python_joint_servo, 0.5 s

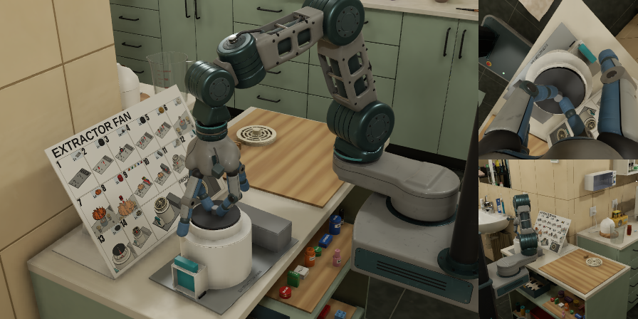R joints 6 -69 14 98 0 68 69, 395 318 158, 0 -1 -100, 99 -11 0, 10, tips 0 -14 157, 98 0 156, 0 15 157, -97 0 155. Torso joints 520. Base. Camera -161 1140 797, 46 -75 -47, -86 -51 -1
arm.servo_j([0.107, -1.208, 0.251, 1.716, -0.001, 1.181, 1.210])
arm.gripper.move(0.010)
arm.move_thumb(0.000, -0.014, 0.157)
arm.move_index(0.098, 0.000, 0.156)
arm.move_middle(0.000, 0.015, 0.157)
arm.move_ring(-0.097, 0.000, 0.155)
torso.move(0.520)
base.move(0.000, 0.000, 0.000)

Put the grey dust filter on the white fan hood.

arm.servo_j([0.109, -1.211, 0.257, 1.724, -0.002, 1.166, 1.211])
arm.gripper.move(0.000)
arm.move_thumb(0.000, -0.007, 0.153)
arm.move_middle(0.000, 0.005, 0.152)
arm.move_ring(-0.098, 0.000, 0.156)
